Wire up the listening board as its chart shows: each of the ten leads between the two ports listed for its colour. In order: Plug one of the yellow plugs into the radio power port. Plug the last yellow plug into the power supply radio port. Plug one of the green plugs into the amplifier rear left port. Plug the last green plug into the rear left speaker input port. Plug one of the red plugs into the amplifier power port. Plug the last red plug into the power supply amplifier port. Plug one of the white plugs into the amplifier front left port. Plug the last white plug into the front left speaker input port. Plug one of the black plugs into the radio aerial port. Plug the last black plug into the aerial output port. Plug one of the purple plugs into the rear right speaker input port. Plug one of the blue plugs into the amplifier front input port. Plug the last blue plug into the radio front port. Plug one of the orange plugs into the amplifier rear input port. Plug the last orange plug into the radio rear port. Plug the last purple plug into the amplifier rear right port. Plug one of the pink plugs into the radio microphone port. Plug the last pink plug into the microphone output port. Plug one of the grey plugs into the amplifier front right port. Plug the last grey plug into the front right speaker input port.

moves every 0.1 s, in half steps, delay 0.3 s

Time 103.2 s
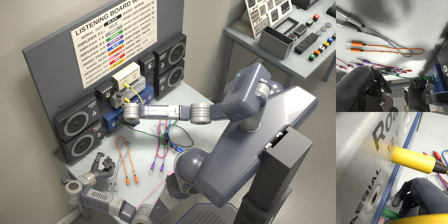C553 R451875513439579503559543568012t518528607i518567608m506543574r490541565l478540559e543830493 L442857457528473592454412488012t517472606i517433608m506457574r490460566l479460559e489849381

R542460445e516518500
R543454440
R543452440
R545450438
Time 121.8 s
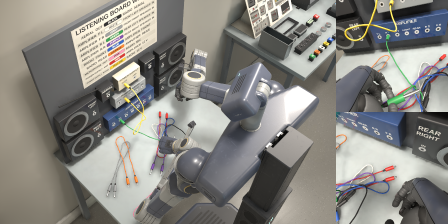C553 R528867541516567428430560540012t518528607i518567608m506543574r490540566l479539559e532790499 L510868477513592536594500467001t518465606i519444608m507455563r490457556l478458551e491851387

R491514495510470517500 Li503516489
R493514495512470517500
R493514493512470517500e500504496
R493514495512468517500e500504500 Le502502500
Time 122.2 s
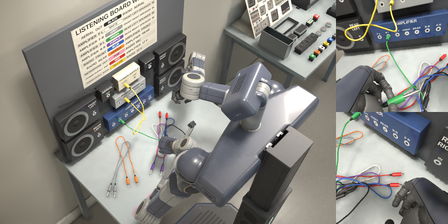C553 R525872540524576440414545524012t518528607i518567608m506543574r490540566l479539559e531792498 L510869477513592536594500467001t518465606i519444608m507455563r490457556l478458551e492852388

R491514495512468517500
R491514495510470517500
R491514495510470517500
R491516493512470517500
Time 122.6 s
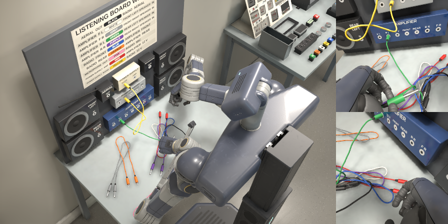C553 R524876540527584453406533505012t518528607i518567608m506543574r490540566l479539559e531793497 L510869477513592536594500467000t518465606i519444608m507455563r490457556l478458551e492852388

R491514493512468517500
R493514495510468517500e502506502
R493514495510470517500
R493514495512470517500
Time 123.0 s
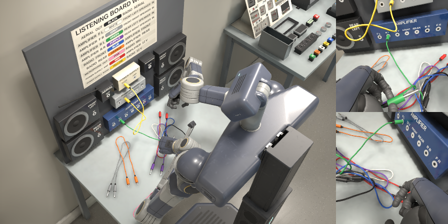C553 R521879539525591467403521485012t518528607i518567608m506543574r490540566l479539559e531796496 L510869477513592536594500467000t518465606i519444608m507455563r490457556l478458551e492852388

R493514493512468517500
R493514493512468517500
R491514495510470517500
R493516495510470517500
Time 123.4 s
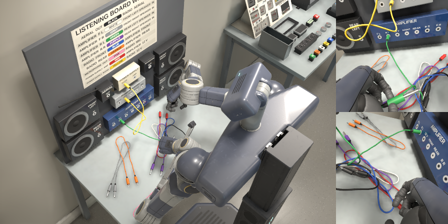C553 R519882539520595478407512466012t518528607i518567608m506543574r490540566l479539559e531797495 L510869477513592536594500467000t518465606i519444608m507455563r490457556l478458551e492852387

R495516495512470517500e502510502
R493514493512468517500e500504500
R491520493510472515500e502512502
R489532493508478513500
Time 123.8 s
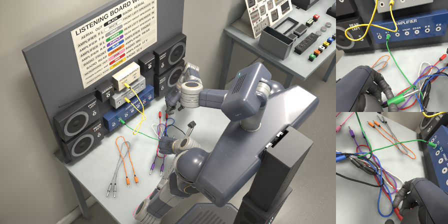C553 R517886538512599490416504445012t518528607i518567608m506543574r490540566l479539559e531800495 L510869477513592536594500467000t518465606i519444608m507455563r490457556l478458551e492852387

R491532495505486507500
R498516496
hold
hold
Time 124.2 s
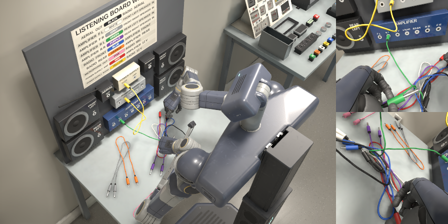C553 R514892537501600499430500428012t518528607i518567608m506543574r490540566l479539559e532804495 L510869477513592536594500467000t518465606i519444608m507455563r490457556l478458551e492852388

hold
hold
R502518500
R502534500500500502500
R502534500
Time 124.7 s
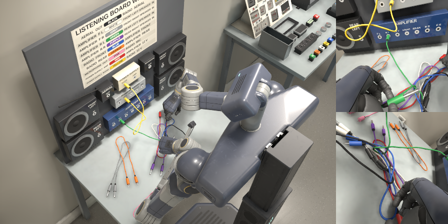C553 R514893537500600500431500428012t518528607i518567608m506543574r490540566l479539559e532804494 L510869477513592536594500467000t518465606i519444608m507455563r490457556l478458551e492852388

R502524498
R502514498
Lt502484491i504516488
hold
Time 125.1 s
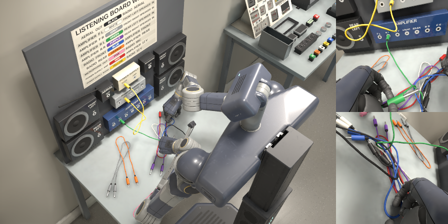C553 R514900537500600500431500428012t518528607i518567608m506543574r490540566l479539559e534809496 L510869477513592536594500467000t518465606i519444608m507455563r490457556l478458551e492852388

hold
hold
Rt500504500i500496501
Rt500505500
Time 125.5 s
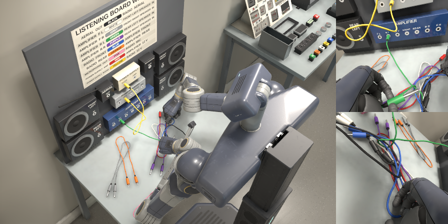C553 R514901537500600500431500428012t518528607i518567607m506543574r490540566l479539559e534809496 L510869476513592536594500467001t518465606i519444608m507455563r490457556l478458551e492852388

Ri500495500
Ri501495500
Ri501495500
Rt500501500i501495501
Rt500502500i500496501
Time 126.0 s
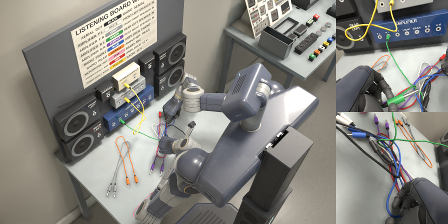C553 R514901537499600500431499428006t518532607i518563608m506543574r490540566l479539559e534809496 L510869476513592536594500467001t518465606i519444608m507455563r490457556l478458551e492852388

Rt500503500i500495500
Rt500504500i500495500
Ri501495500
Rt500503500
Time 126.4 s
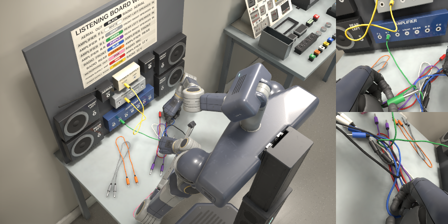C553 R514901537499600500431499428002t518534607i519557608m506543574r490540566l479539559e534809496 L510869476513592536594500467001t518465606i519444608m507455563r490457556l478458551e492852388

Rt500503500i501496500
Rt500504500i500496499
Rt500505499
Rt500501499i500499499
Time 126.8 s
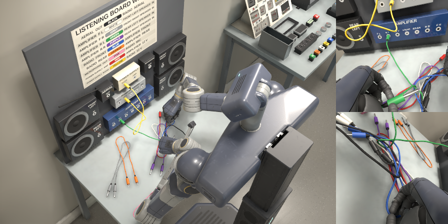C553 R514901537499600500431499428000t518537607i520552608m506543574r490540566l479539559e534809496 L510869477513592536594500467001t518465606i519444608m507455563r490457556l478458551e492852388

Rt501508495i502493495m500500498r500500499l500500499
Rt502514491i503487491m500500497r500500497l500500497
Rt502519487i502483487m500500497
Rt501518488i501484488m500500497r500500497l501501497
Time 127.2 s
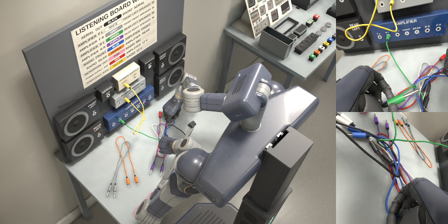C553 R514900537499600500431499428000t517538607i519552608m506543574r490540566l479539559e534809496 L510869476513592536594500467001t518465606i519444608m507455563r490457556l478458551e492852388

Rt502518488m500500497r500500497
Rm500500497l501501498
Rm500500497r500500497l500500498
Rm500500497l500500498
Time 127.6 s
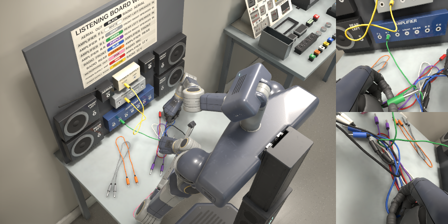C553 R514901537500600500431500428000t518539607i520551607m506544571r490540563l479540556e534809496 L510869477513592536594500467001t518465606i519444608m507455563r490457556l478458551e492852388

R502498500m500500497r500501497l500500498
R507492507m500500497l500501498
R514484516r500501498 Lt501484491
R524476529m500501498r500501499l500501499e507486527
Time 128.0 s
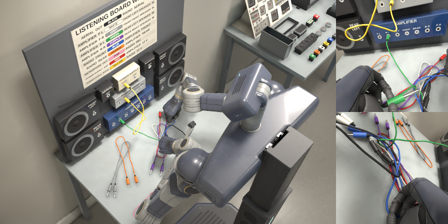C553 R514901537500600500431500428000t518539607i519551607m507544566r490540559l479541553e534809496 L510869477513592536594500467001t518465606i519444608m507455563r490457556l478458551e492852388

R531474539
R536476546r500501499
R536478550r500501499
R532484545r500501499
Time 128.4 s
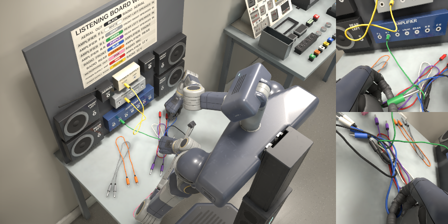C553 R517898541500600500431500428000t518539607i519551608m507544564r490541557l478542552e534808499 L510869477513592536594500467001t517465606i519444608m507455563r490457556l478458551e492852388

R526488533r499501499
R516494516
hold
hold
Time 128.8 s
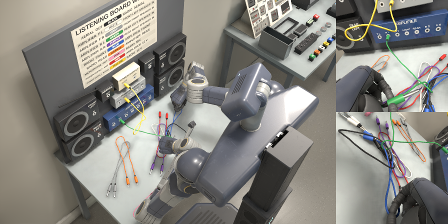C553 R524893551499600500431500428000t518539607i519551608m507545563r490542556l478542551e538807507 L510869477513592536594500467001t517465606i519444608m507455563r490457556l478458551e492852388

hold
hold
R500498498
hold
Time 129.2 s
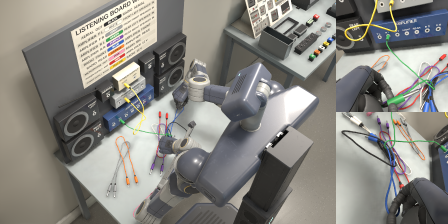C553 R525893553500600500431500428000t518539607i519551608m507545563r489543556l478542551e540807509 L510869477513592536594500467001t517465606i519444608m507455563r490457556l478458551e492852388

R500498498
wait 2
R515498504
R528496513e512498519
R541494519e515494522
R543494521
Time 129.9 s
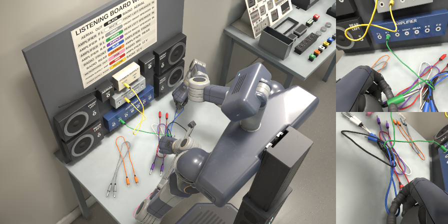C553 R525893553500600500431500428000t518539607i519551608m507545563r489543556l478542551e539807509 L510869477513592536594500467001t517465606i519444608m507455563r490457556l478458551e492852388

R541494519
R532496514
R519498506
R508498501
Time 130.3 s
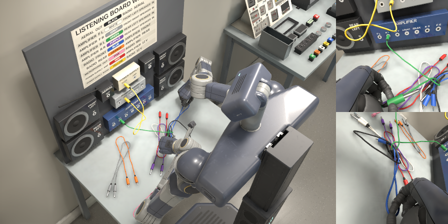C553 R534892558499600500431500428000t518539607i519551608m507545563r489543556l478542551e542807513 L510869477513592536594500467001t517465606i519444608m507455563r490457556l478458551e492852388

hold
hold
hold
hold
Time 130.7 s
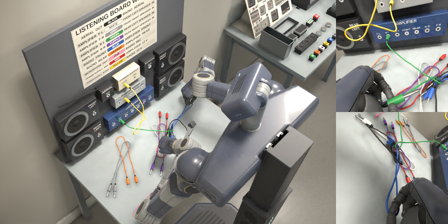C553 R537891559500600500431500428000t518539607i519551608m507545563r489543556l478542551e544807515 L510869477513592536594500467001t517465606i519444608m507455563r490457556l478458551e492852388

hold
hold
hold
hold
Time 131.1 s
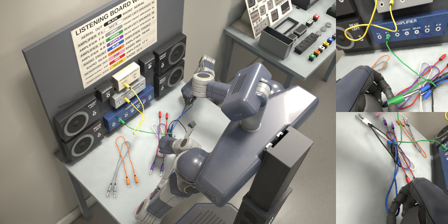C553 R537891559500600500431500428000t518539607i519551608m507545563r489543556l478542551e544807515 L510869477513592536594500467001t517465606i519444608m507455563r490457556l478458551e492852388

hold
hold
hold
hold
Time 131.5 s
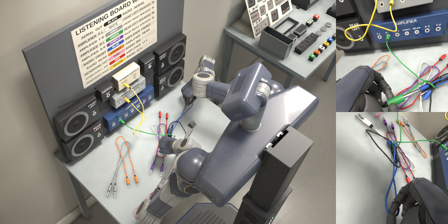C553 R537891559500600500431500428000t518539607i519551608m507545563r489543556l478542551e544807515 L510869477513592536594500467001t517465606i519444608m507455563r490457556l478458551e492852388

hold
R512498503
R523498509
R532498514
R536498516
R534500514
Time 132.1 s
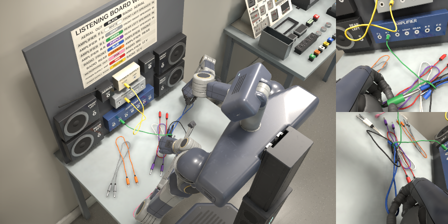C553 R539891560500600500431500428000t518539607i519551608m507545563r489543556l478542551e545808516 L510869477513592536594500467001t517465606i519444608m507455563r490457556l478458551e492852388

R527500511e516498518
R517498504
hold
hold
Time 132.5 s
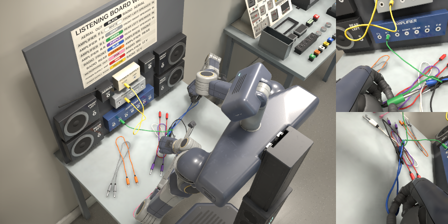C553 R545891564500600500431500428000t518539607i519551608m507545563r489543556l478542551e548808519 L511869477513592536594500467001t517465606i519444608m507455563r490457556l478458551e492852388

hold
hold
hold
hold
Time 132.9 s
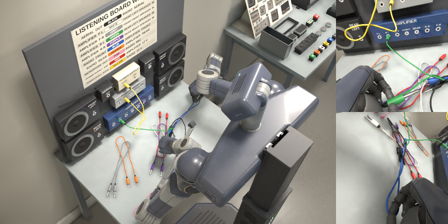C553 R547891564500600500431500428000t518539607i519551608m507545563r489543556l478542551e549808520 L510869477513592536594500467001t517465606i519444608m507455563r490457556l478458551e492852388

hold
hold
R515498506
R528500513
R534500516
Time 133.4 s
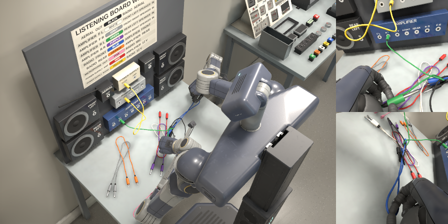C553 R547891564500600500431500428000t518539607i519551608m507545563r489543556l478542551e548808520 L510869477513592536594500467001t517465606i519444608m507455563r490457556l478458551e492852388

R532500514
R521498510
hold
hold
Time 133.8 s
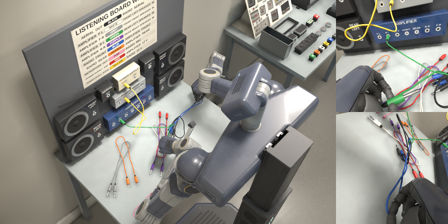C553 R551891566499600500431499428000t518539607i519551608m507545563r489543556l478542551e551809523 L510869477513592536594500467000t517465606i519444608m507455563r490457556l478458551e492852388

hold
R504500500
L500494516
L500484548e530518549
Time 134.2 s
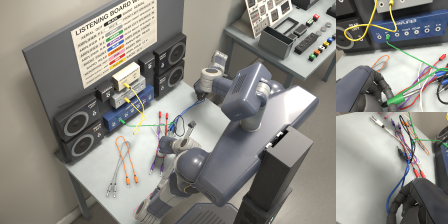C553 R553891568499600500431499428000t518539607i519551608m507545563r489543556l478542551e553809524 L510869477513592536594500467000t517465606i519444608m507455563r490457556l478458551e492852388

L499482573e525512576
L496484585e499494591
L491486592e475476596
L486488598e471464594
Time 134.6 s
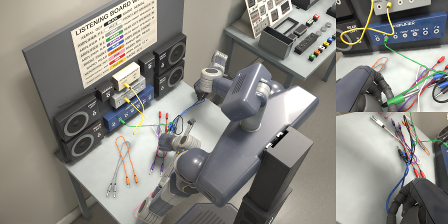C553 R553891568500600500431500428000t518539607i519551608m507545563r489543556l478542551e553809524 L510867482513592536594500467000t517465606i519444608m507455563r490457556l478458551e495854393

L482492603e476458587
L480496601e483458581
L479500593e490462570
L479502579t501484492i504517487e496468555
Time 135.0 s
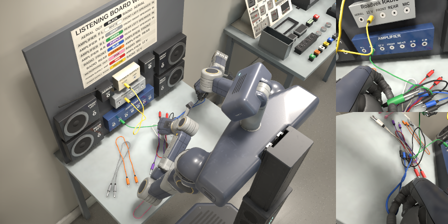C553 R554892568500600500431500428000t518539607i519551608m507545563r489543556l478542551e553809524 L508865502513593535594500467000t517465606i519444608m507455563r490457556l478458551e492850413

L485500556e499476538
L493500527
hold
L500498498t501485492i503516488
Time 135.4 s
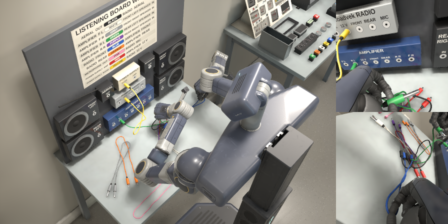C553 R554891568500600500431500428000t518539607i519551608m507545563r489543556l478542551e553809524 L503865524513593535594500467001t517465606i519444608m507455563r490457556l478458551e489841429

Lt501490495i503512491m500499499
Lt500494498i502509494r500500499
hold
hold
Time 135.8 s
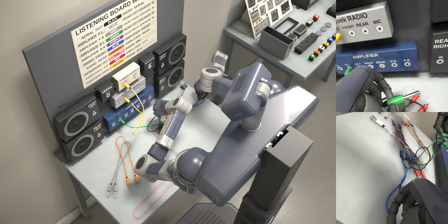C553 R554891568500600500431500428000t518539607i519551608m507545563r489543556l478542551e553809524 L502865526513592536594500467001t516465606i519444608m507455563r490457556l478458551e489840430

Lt501493497i499508495
hold
hold
hold
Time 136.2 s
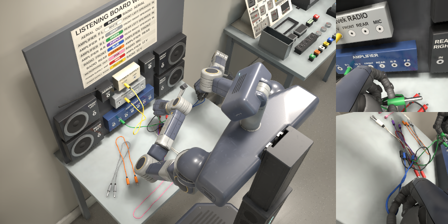C553 R554891568500600500431500428000t518539607i519551608m507545563r489543556l478542551e553809524 L502865526513592536594500467002t515466607i522445608m507454562r490457555l478458551e489840430

hold
hold
R513494505
R526490513
R539486520
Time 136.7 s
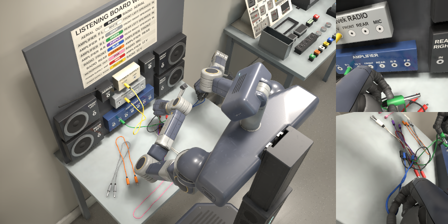C553 R554891568500600500431500428000t518539607i519551608m507545563r489543556l478542551e553809524 L502865526513592536594500467002t515466607i519444608m507454562r490457555l478458551e489840430

R545484523e533492526
R541484519
R532488514
R517492508
